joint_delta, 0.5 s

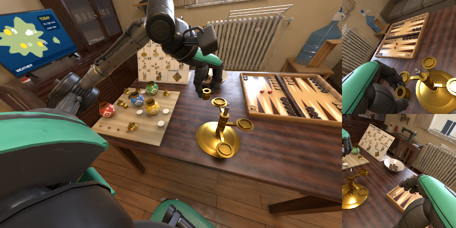R joints 83 64 -40 96 112 -80 -3, 512 -228 346, -10 37 -92, 73 66 18, 96, tips 15 -12 123, 21 106 124, 4 106 125, -13 107 122, -28 104 102. L joints 77 63 -42 132 76 -85 37, 444 149 259, 2 -4 -100, -90 44 -3, 19, tips 15 -28 125, 24 -63 126, 6 -61 125, -10 -43 56, -22 -42 51. Torso joints 189. Base. Head 35 37. Camera 154 51 476, 52 46 -72, 57 -81 -11

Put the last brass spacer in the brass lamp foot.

R500500500501500500501500t500500500 L564325400434358419634485t502487497i499508498m500504498r500500500l500500500 B500500500
